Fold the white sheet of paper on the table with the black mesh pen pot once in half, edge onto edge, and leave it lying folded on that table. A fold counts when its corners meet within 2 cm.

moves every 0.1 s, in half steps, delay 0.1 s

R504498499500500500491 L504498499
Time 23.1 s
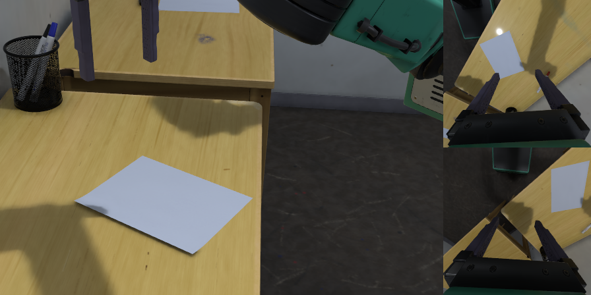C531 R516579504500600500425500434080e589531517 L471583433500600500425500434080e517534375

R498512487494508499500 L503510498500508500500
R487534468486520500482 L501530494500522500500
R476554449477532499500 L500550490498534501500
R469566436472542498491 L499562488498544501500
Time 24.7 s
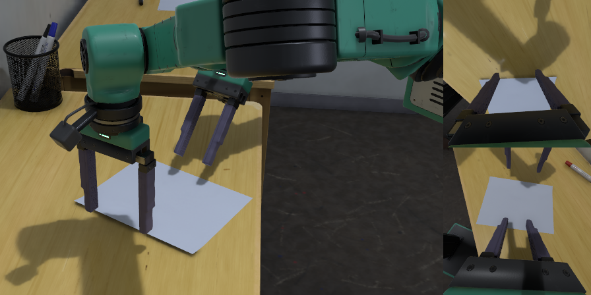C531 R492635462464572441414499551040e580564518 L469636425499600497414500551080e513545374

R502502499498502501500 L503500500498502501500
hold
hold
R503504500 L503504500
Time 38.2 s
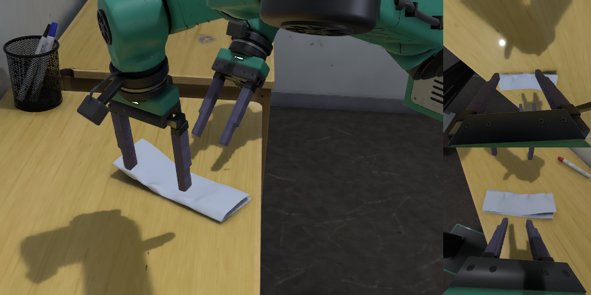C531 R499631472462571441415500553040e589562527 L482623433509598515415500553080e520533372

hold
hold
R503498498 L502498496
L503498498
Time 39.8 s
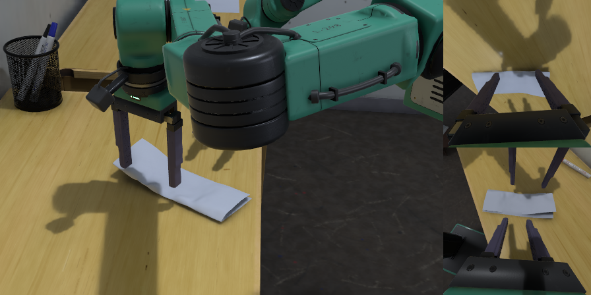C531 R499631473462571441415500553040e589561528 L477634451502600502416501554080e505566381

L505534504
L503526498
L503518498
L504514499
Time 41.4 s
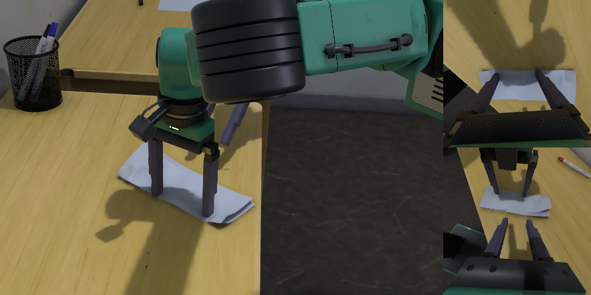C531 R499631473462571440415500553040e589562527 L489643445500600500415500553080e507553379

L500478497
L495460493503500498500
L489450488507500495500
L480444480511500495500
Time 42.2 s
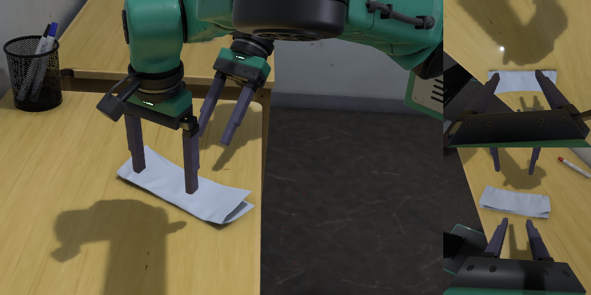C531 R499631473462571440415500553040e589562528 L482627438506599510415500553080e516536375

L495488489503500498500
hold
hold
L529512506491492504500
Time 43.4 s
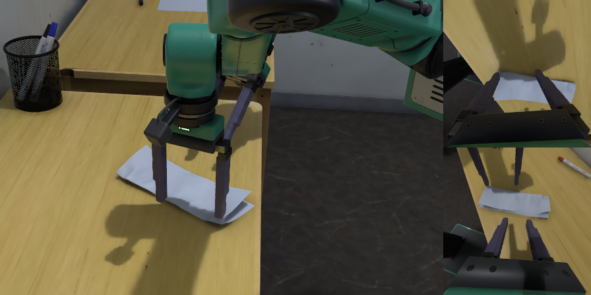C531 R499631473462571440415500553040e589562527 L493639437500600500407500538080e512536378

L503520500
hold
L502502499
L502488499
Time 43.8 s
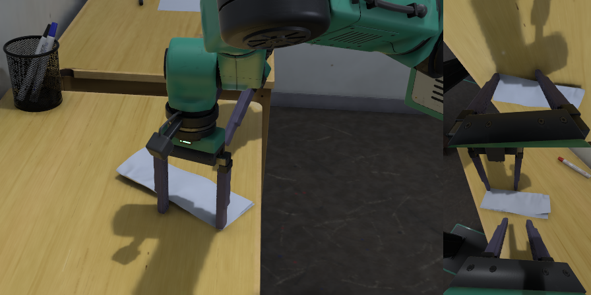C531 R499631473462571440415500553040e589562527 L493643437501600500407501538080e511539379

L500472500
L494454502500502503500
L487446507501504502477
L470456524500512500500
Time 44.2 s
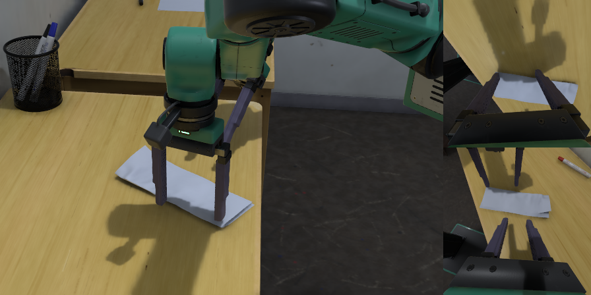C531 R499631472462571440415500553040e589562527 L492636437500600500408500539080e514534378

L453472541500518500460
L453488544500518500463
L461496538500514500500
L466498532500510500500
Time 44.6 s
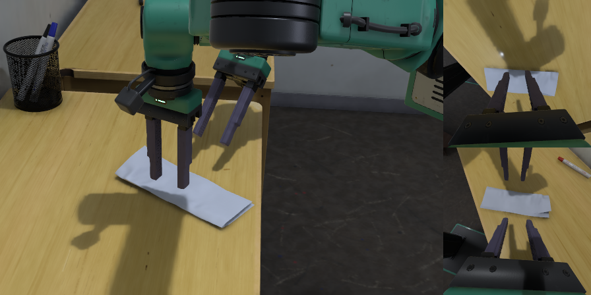C531 R499631473462571441416500553040e589562527 L483631445500600500413500549034e507548379

L465498530501510502478e485650513
L455504540500514503500e489668543
L450510553500518503500e486634574
L470508544498514501500
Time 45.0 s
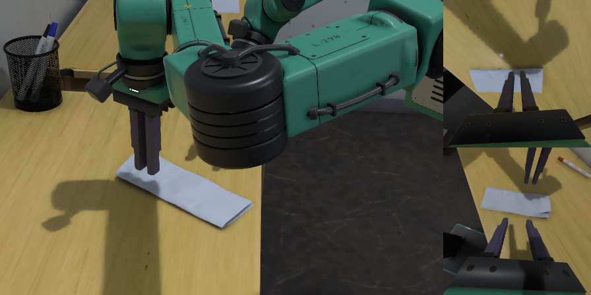C531 R499631472462571441415500553040e589561528 L475631451501600501417500555012e505572383

L491502519
hold
hold
hold
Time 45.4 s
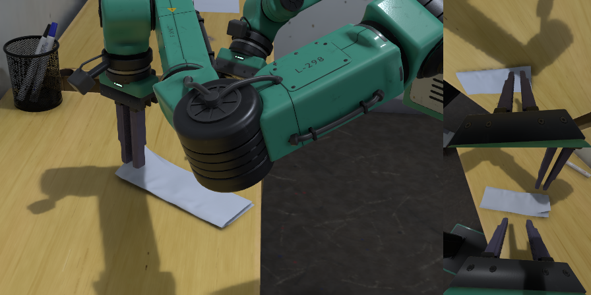C531 R499631473462571440416500554040e589561528 L470633457501600500420501560012e504581390

hold
L492518506
L484536509
L489538505
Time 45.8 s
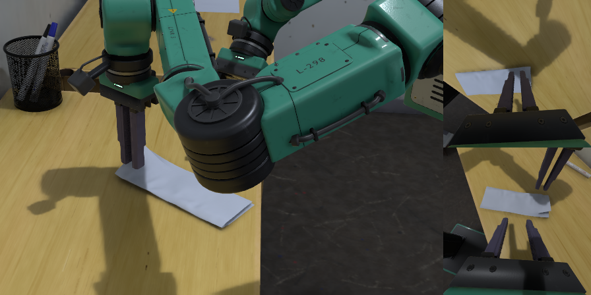C531 R499631473462571440415500553040e589561527 L469636457501600500420501560012e504583392

L497528502
L501520502
L504514502
L505510504
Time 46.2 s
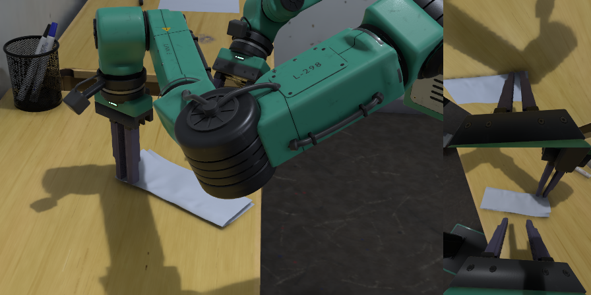C531 R499631472462571440415500553040e589561527 L468641458501600500420501560012e504585393

R503498500 L505510504
hold
L504502499
L504490499
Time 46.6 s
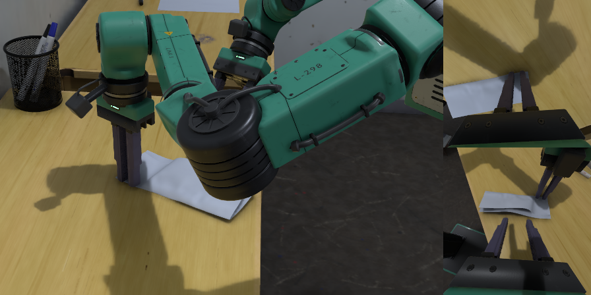C531 R499631472462571440415500553040e589561527 L468643459500600500420500560012e504585394

L504476499
L503458493
L504450485501500502522
L508450467505500497500
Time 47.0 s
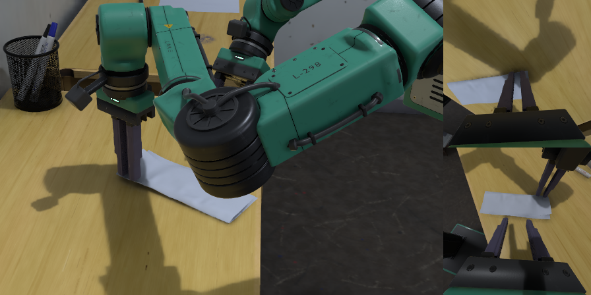C531 R499631473462571440415500553040e589561528 L468637458500600500420500560012e504582391

L513454453510500493540
L515462450510500493526
L519470454507500493500e512358455
L520474459507502493520e520348476
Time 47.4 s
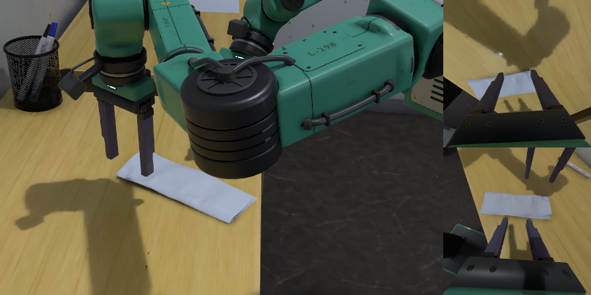C531 R499631472462571440415500553040e589562528 L470629449504600506420499561060e506559380

L523472449509500491500
L528472436512500489500
L522478445511498492500
L512488472
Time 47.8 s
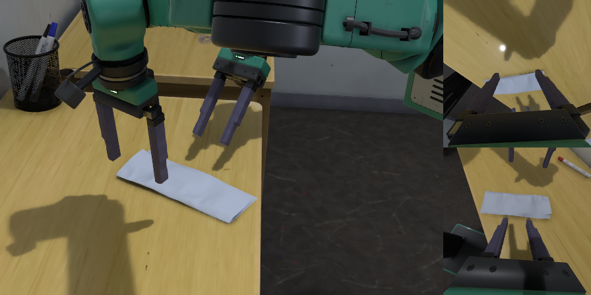C531 R499631473462571440415500553040e589562528 L475623438509599513421500561080e515536376

hold
hold
hold
hold
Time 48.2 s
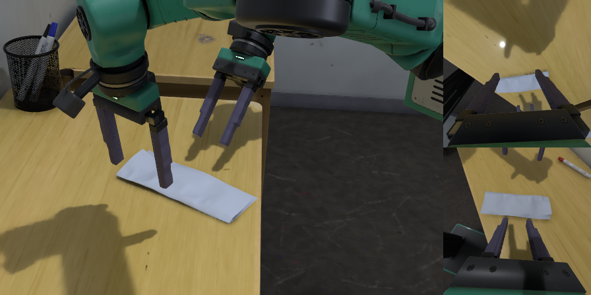C531 R499631472462571440415500553040e589562527 L476623436511598514420500560080e516536375

hold
L504496499
hold
hold
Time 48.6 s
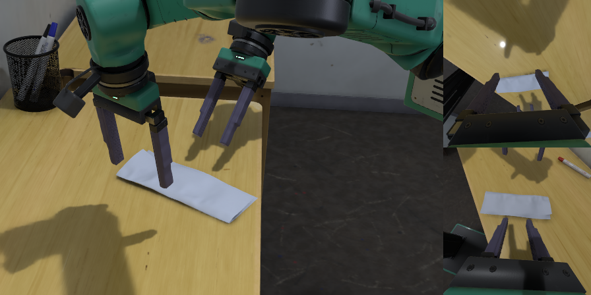C531 R499631472462571440415500553040e589561528 L476623436511598514420500560080e516535375

hold
hold
hold
hold
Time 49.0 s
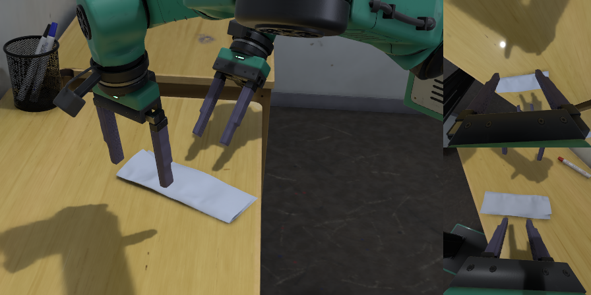C531 R499631473462571440415500553040e589562528 L476623436511598514420500560080e516535375

hold
hold
hold
hold
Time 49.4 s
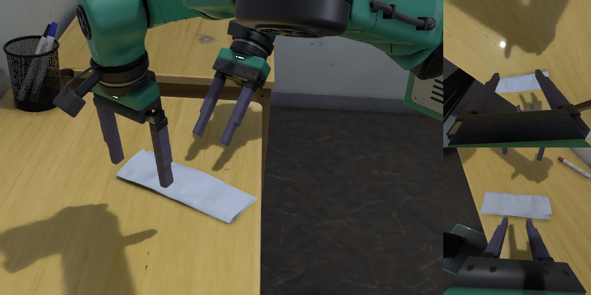C531 R499631473462571440415500553040e589562528 L476623436511598514420500560080e516535375

done
